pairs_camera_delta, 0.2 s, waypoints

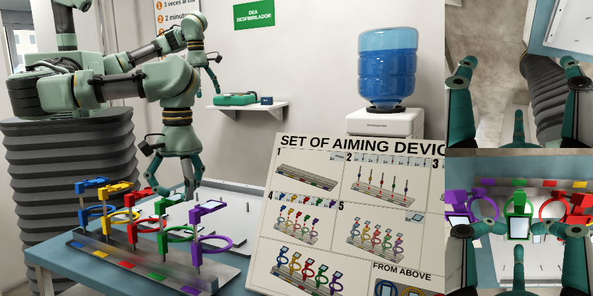R -85 99 803, 2 98 18, -41 -15 90, 42, tips 0 -29 132, 26 15 133, -25 14 132. L -85 -202 1425, 6 98 21, 6 21 -98, 142, tips 0 82 147, 71 -41 147, -71 -41 147. Base. Camera 407, -6 -98 -21

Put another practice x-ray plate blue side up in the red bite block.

R: position x=+2 y=-23 z=+15 rotation rx=-0.1 ry=-7.9 rz=-2.1 grip=+17 thumb thumb_x=+0 thumb_y=-8 thumb_z=+6 index index_x=+7 index_y=+4 index_z=+7 middle middle_x=-8 middle_y=+4 middle_z=+7 | L: position x=+0 y=+0 z=+0 rotation rx=-0.1 ry=+0.0 rz=-0.1 | base forward=+0 left=+0 turn_left=+0.0
